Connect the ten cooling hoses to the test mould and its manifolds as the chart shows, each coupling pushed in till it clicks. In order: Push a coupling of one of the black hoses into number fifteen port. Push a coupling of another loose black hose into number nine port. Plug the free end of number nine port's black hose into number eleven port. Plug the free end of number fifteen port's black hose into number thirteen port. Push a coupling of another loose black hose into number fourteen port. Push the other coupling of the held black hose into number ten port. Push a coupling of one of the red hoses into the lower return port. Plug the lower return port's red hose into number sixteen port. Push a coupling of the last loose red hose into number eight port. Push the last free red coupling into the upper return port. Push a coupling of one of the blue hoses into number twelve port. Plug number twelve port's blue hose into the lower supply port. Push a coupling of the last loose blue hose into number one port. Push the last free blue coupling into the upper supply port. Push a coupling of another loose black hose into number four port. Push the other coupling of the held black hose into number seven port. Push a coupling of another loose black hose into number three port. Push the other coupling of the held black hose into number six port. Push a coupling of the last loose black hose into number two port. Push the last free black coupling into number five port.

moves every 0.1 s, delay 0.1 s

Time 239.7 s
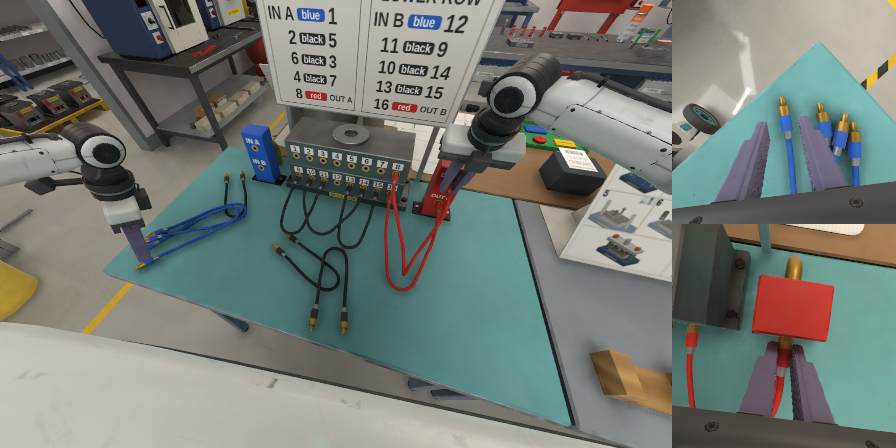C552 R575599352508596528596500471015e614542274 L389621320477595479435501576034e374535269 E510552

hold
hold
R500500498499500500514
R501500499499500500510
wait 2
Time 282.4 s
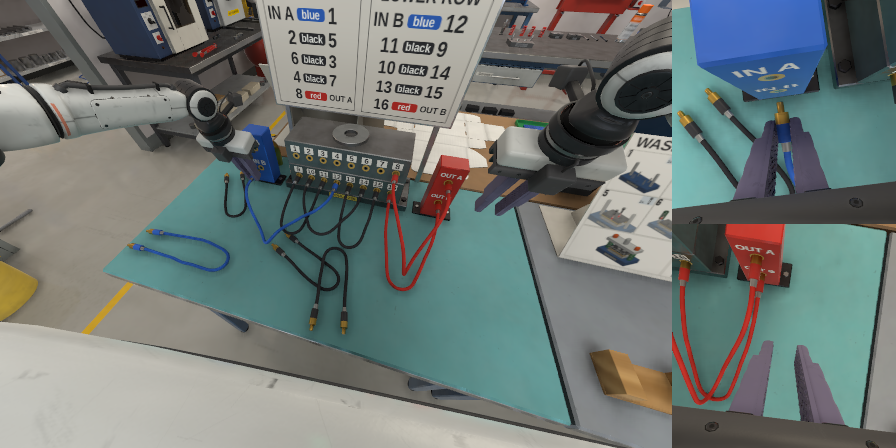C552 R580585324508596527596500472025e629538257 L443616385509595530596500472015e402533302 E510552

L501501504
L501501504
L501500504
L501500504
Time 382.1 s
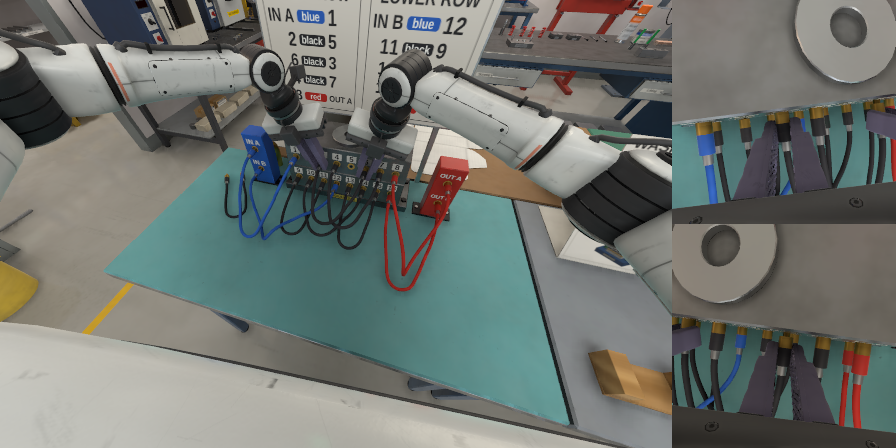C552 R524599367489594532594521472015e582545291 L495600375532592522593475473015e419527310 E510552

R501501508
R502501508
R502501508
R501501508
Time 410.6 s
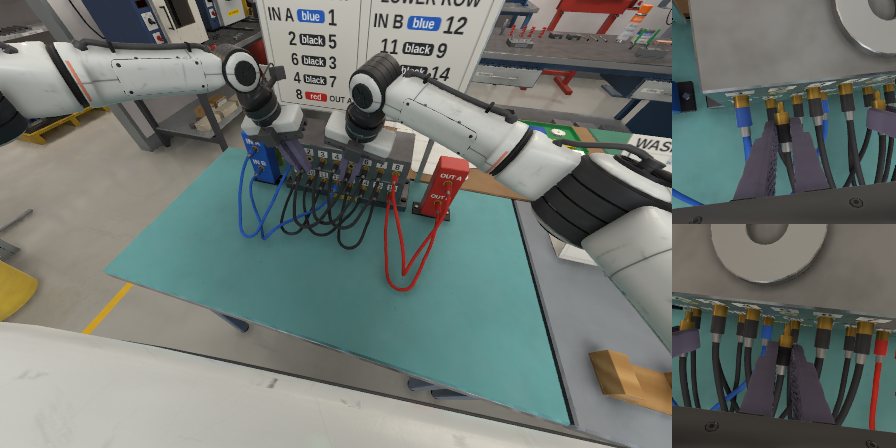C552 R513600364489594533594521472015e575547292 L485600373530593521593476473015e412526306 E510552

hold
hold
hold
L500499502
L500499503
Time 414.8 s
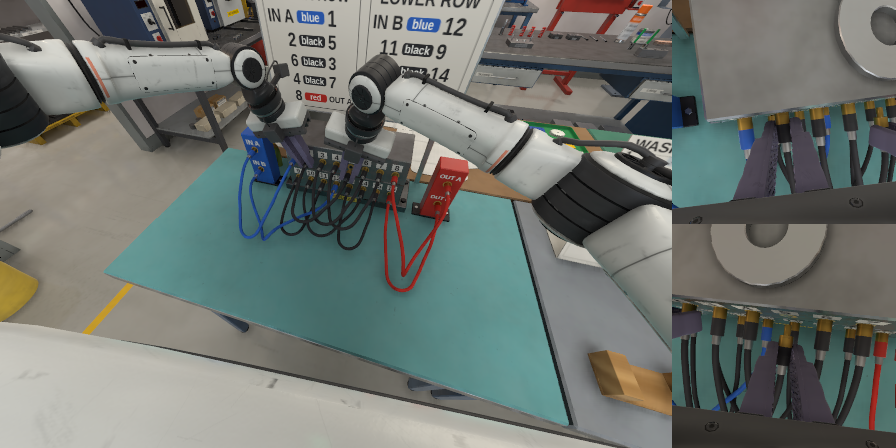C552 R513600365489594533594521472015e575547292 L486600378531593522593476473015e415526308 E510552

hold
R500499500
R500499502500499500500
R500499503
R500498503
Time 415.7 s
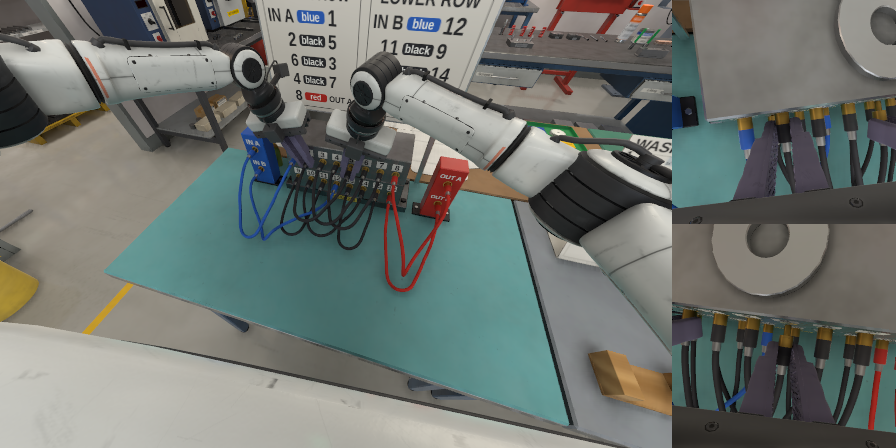C552 R514600367489594533594521473015e574546292 L486600378531592522593476473015e415526308 E510552

R500499502
hold
R500500501
R501499502
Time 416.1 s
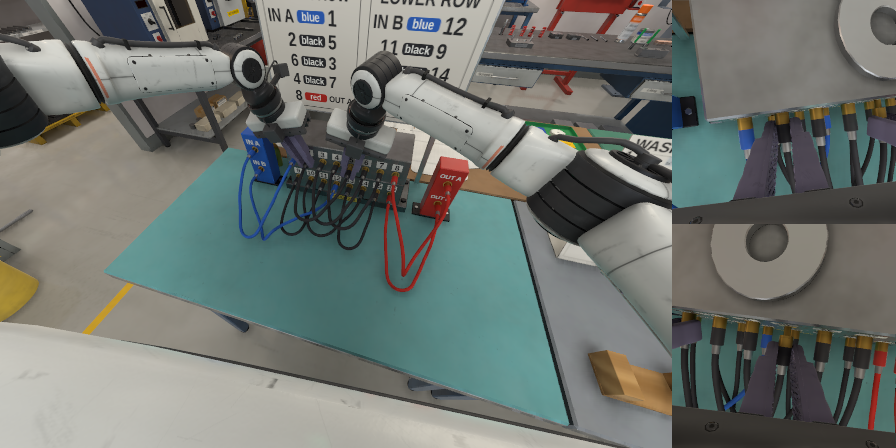C552 R514600368489594533594521472015e573546292 L486600378531592522593476473015e415526308 E510552

R501499502
R501499503
R501499503
R501499504
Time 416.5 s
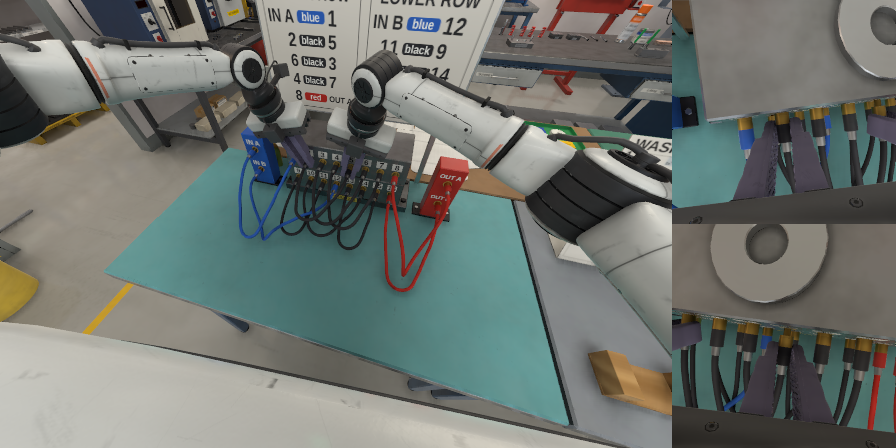C552 R514600368489594532594521473015e573546292 L486600378531592522593476473015e415526308 E510552

R501499505
R501499504
R501499505
R502500505
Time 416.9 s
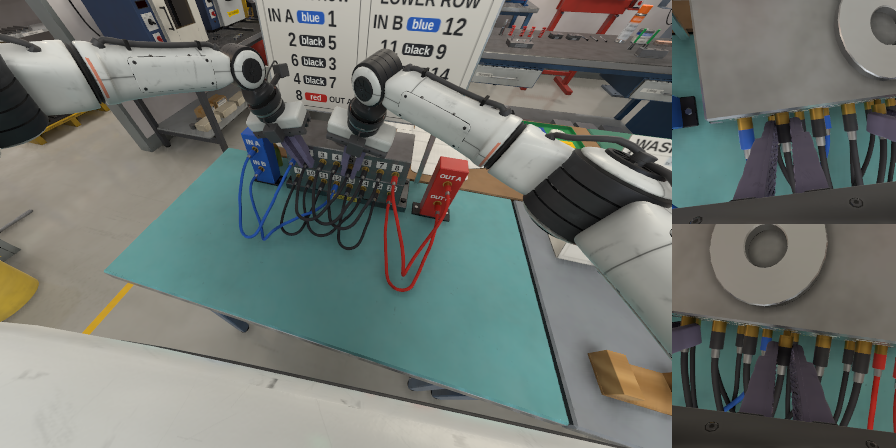C552 R514600369489594532594520472015e572546292 L486600378531592522593476473015e415526308 E510552

R502500506
hold
R502500507
R503500508
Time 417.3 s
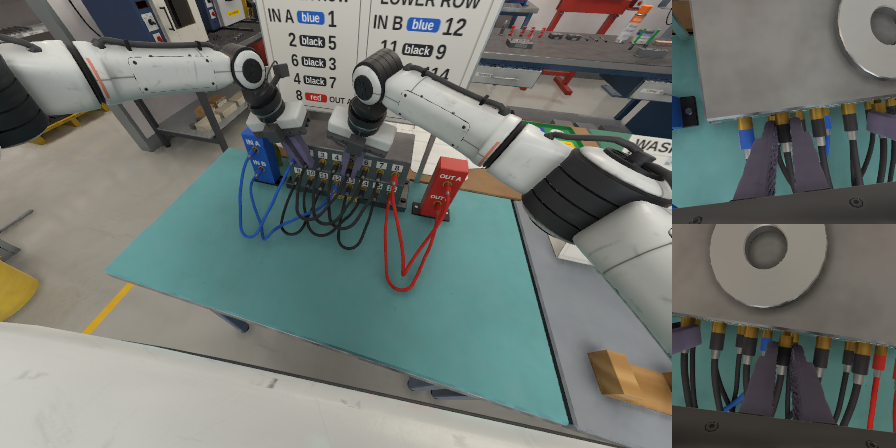C552 R514600369489594532594520472015e572546293 L486600378531592523593476473015e415526308 E510552

R503501508
R503500509
R503500508
R502500508 L497499496
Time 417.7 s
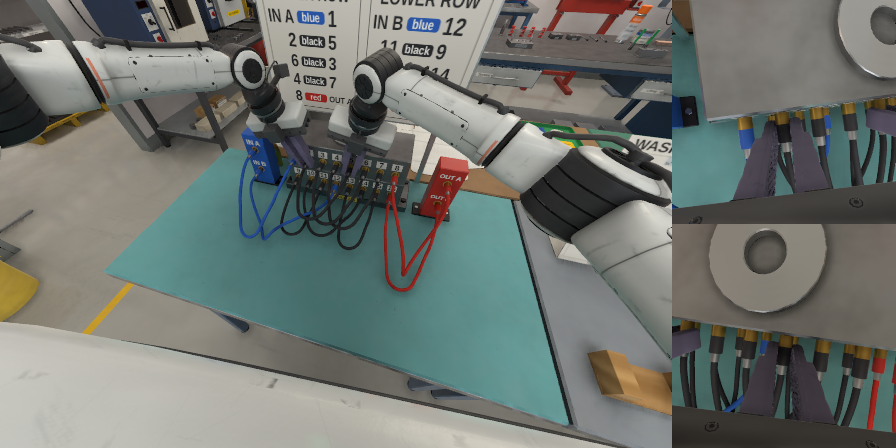C552 R514600370489594532594521472015e571546293 L486600378531592523593476473015e415526308 E510552

hold
hold
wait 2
R502500504
R501500500
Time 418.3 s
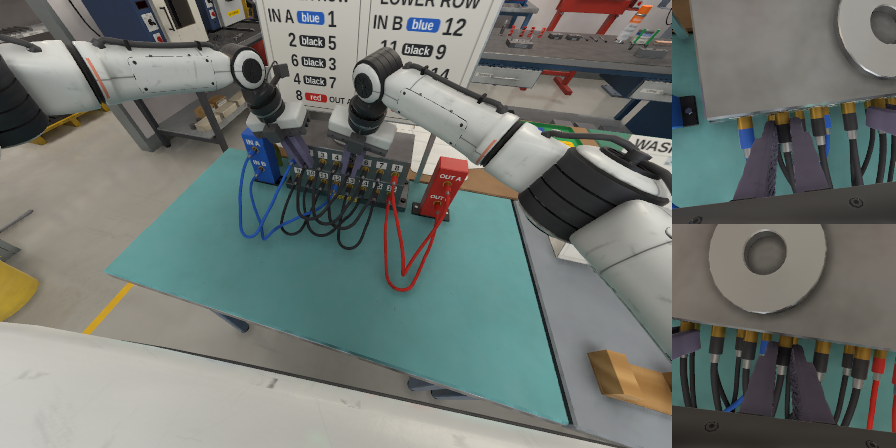C552 R514600370489594532594520472015e571546293 L486600378531593522593476473015e415526308 E510552

R500500499
R500500497
hold
hold
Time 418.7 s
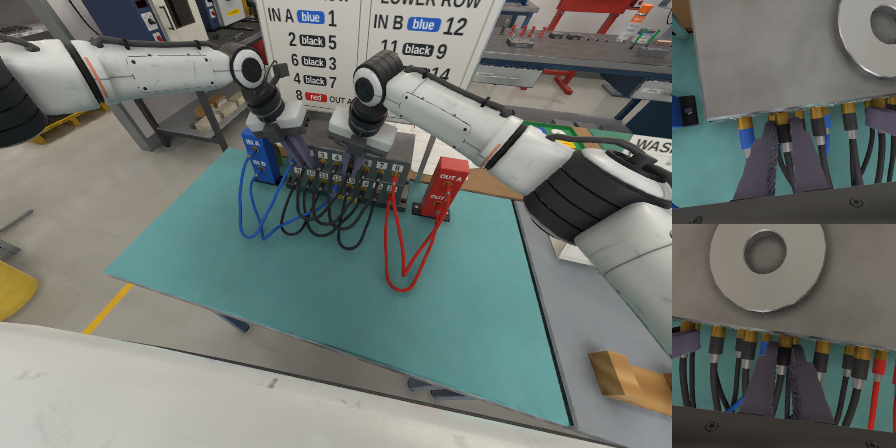C552 R514600370489593534594521473015e573546292 L486600378531593522593475472015e415526308 E510552

hold
R500500499499500500514 L498500498499500501515
R500499500499500500510 L499500499499500501510
hold
hold
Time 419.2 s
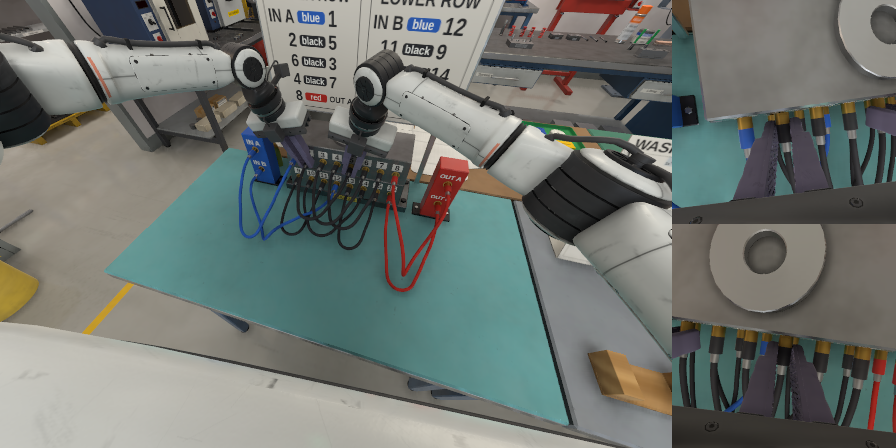C552 R515600370489594533594521473018e572546292 L486600378531593521593476473015e416526308 E510552

hold
hold
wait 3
R500497498 L499497500
R501492496 L497493499
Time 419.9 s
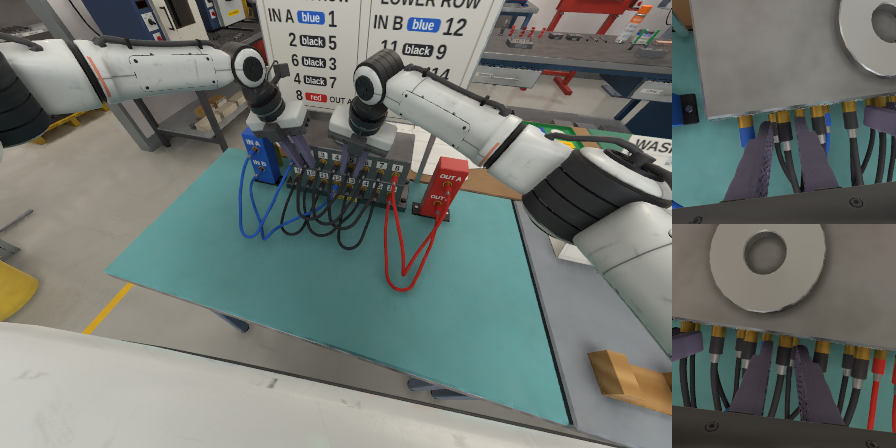C552 R515600370489594533594521473025e572546293 L486600378530593521593476473025e416526308 E510552

R503484493 L495487497
R505478490 L493482495
R508475485500500499500 L491479492500501501500
R510476481499499498500 L488478490
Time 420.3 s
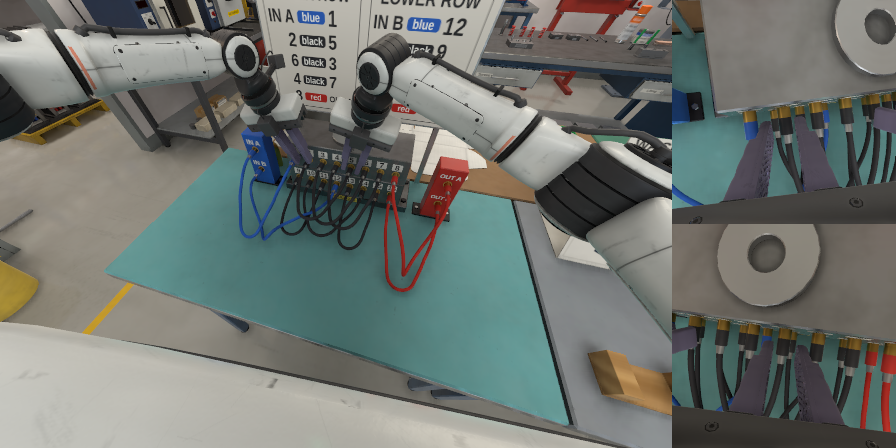C552 R516592366489594533594521473025e577543292 L483594376530593521593476473025e412523306 E510552

R513480477499498497500e519488497 L486480487500501502500
R515484475499497497500 L483483485501502502500
R518487473499497497500 L482486483501502503500
R519489472499497497500 L481487482501502503500
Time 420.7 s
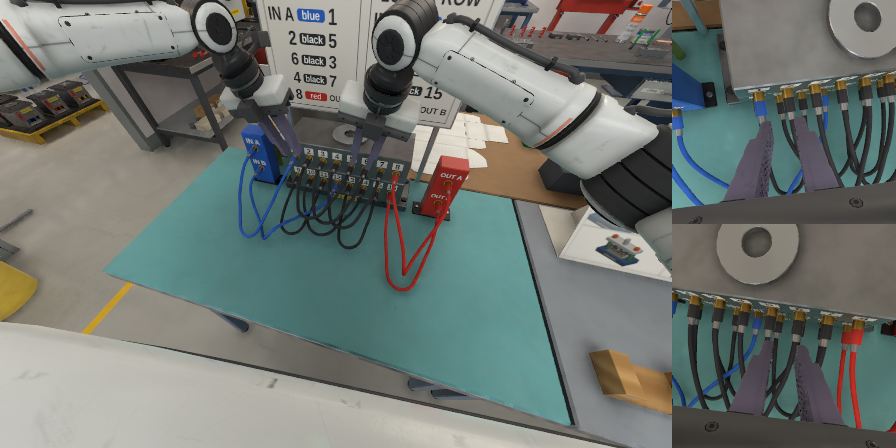C552 R522583356492594533596517476025e587538290 L476585370528593522593479470025e404519301 E510552

R520493471499497497500 L480489482501502503500
R520495470499496497508 L478491482501503503508
R520496470499496497500 L477493482501503503500e481496483
R521496470499497497523 L477494483501502503523
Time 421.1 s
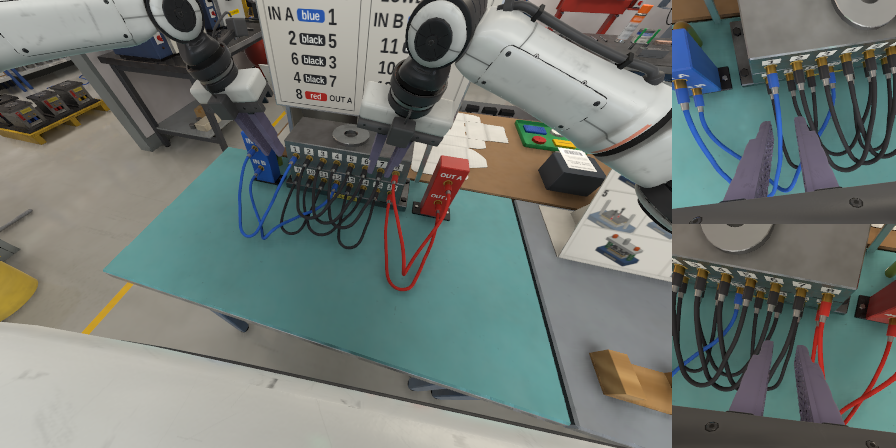C552 R531579343494594532597513481025e598538285 L467580362525594523593484466025e395517294 E510552

R521496471500497497500 L478495483502502503500
R521496472500496497539 L478495483502503503522
R522496472499496497500 L477495482501503503500
R522495471499496497515e522495484 L477494483501502504515
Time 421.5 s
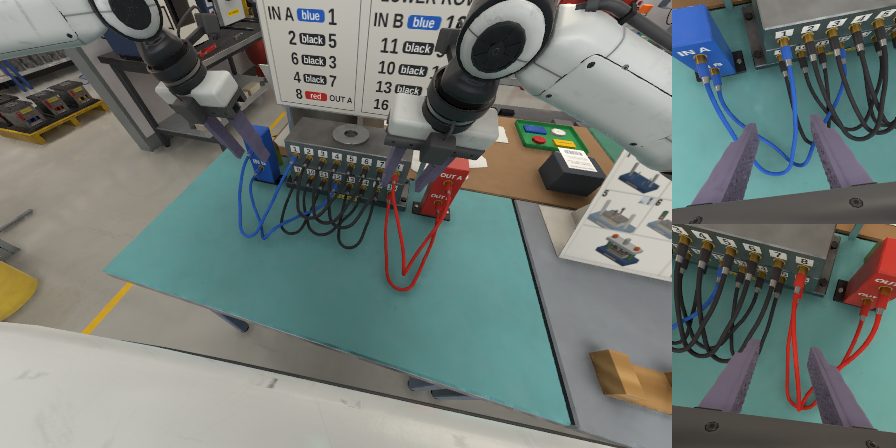C552 R540577330496594533599509486064e609538279 L457578355522594526592489462064e387519285 E510552

R522495471499496497500e523491482 L477495483502502503500
R522494471500496497515e524486479 L478495483502503503515
R521494470500496497500 L478495483502503503500
R520494471500497497516 L478494484502502503516
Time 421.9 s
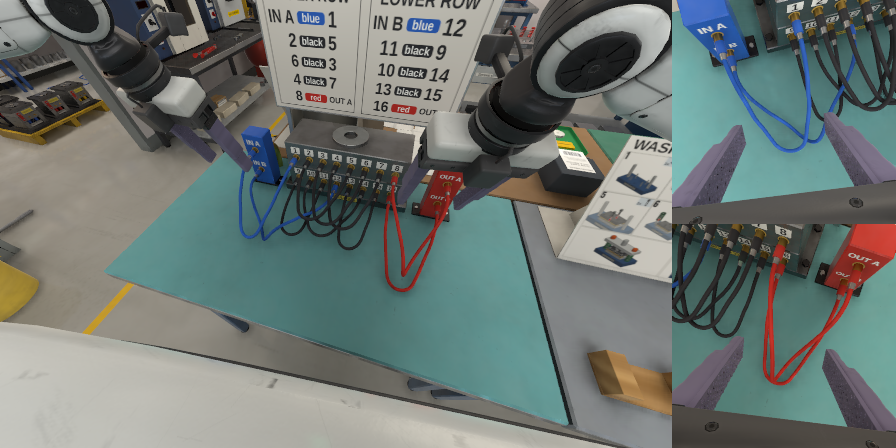C552 R550576318498594534600504493094e619535270 L447576347518594528591495458094e380522276 E510552

R518496474500497497500e517495481 L480494485501502503500
R516497478500497498515 L482495487501502502515
R511498484499498499500 L488496491501501502500
R506498491499499499500 L493497494
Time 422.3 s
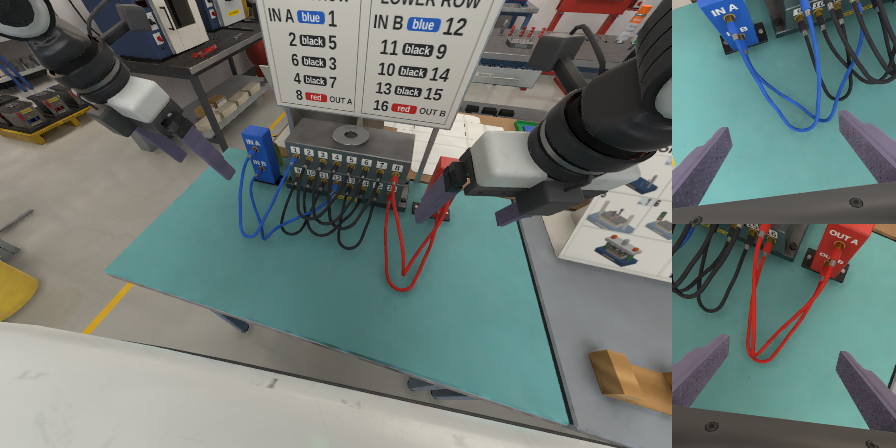C552 R557573307500594534600501497125e626533262 L438573341516594530590499456125e375526269 E510552

R503499497
R501500499
L499501500
hold
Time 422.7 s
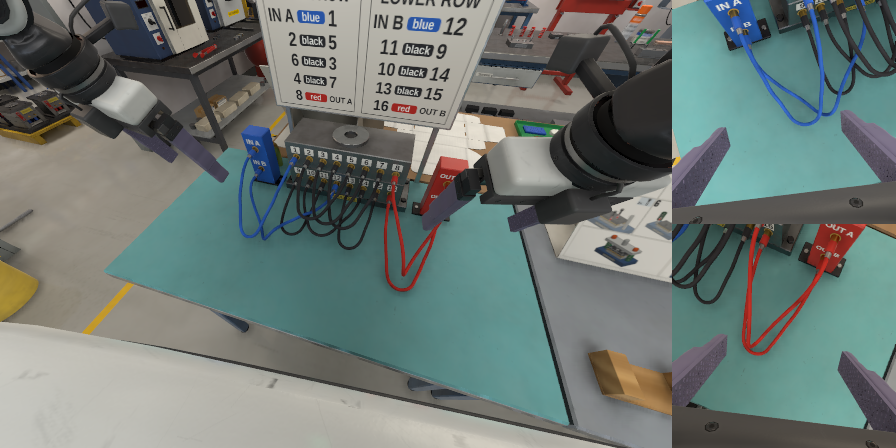C552 R558573305500594534600500498125e626533261 L437573340515594531590500456125e375526269 E510552

L500500500
hold
hold
hold
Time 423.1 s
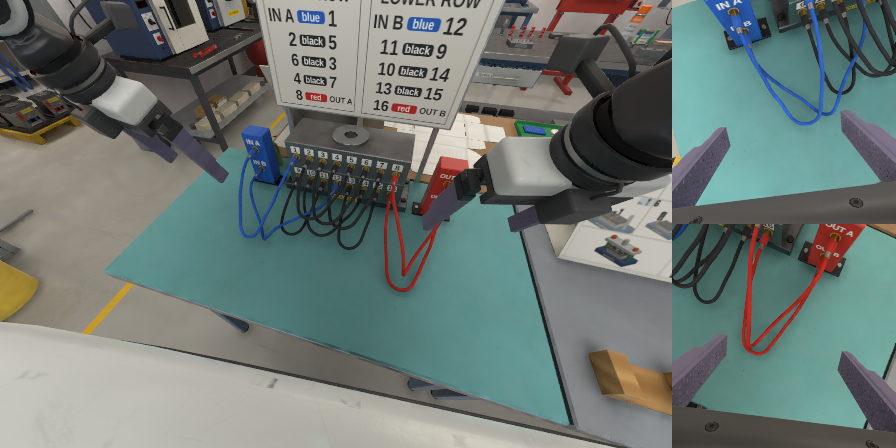C552 R558573305500594534600500498125e626533261 L437573340515594530590500456125e375526269 E510552

hold
hold
hold
hold
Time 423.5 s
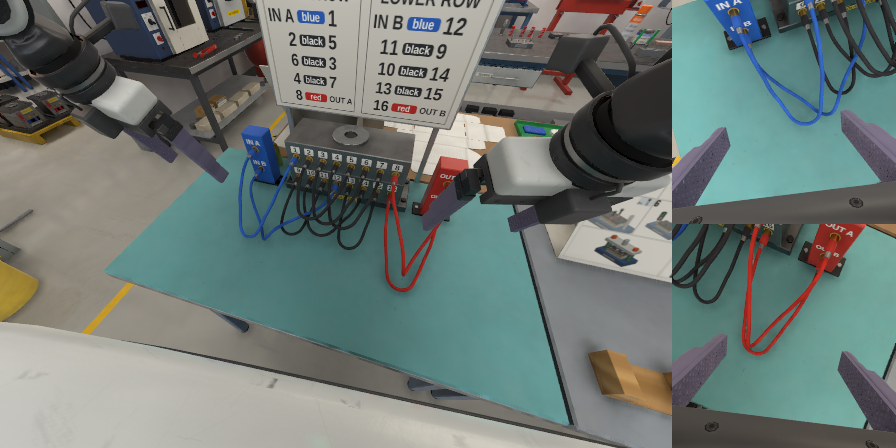C552 R558573305500594534600500498125e626533261 L437573340515594530590500456125e375526269 E510552

done
